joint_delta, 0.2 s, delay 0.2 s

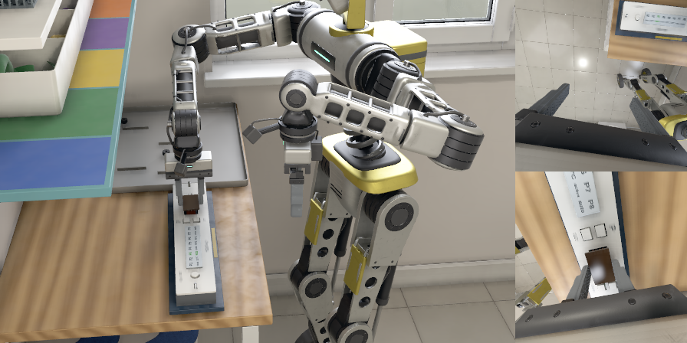R joints 81 20 -104 90 81 -74 -1, 434 -51 73, 0 0 -100, 96 -28 0, 39. L joints 111 80 -90 111 -79 107 -172, 358 380 319, 0 0 -100, -42 -91 0, 110. Torso joints 480. Base. Camera 894 1469 1075, -33 -80 -51, -92 39 -1

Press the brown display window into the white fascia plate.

R494494499490495505498461 B500500500
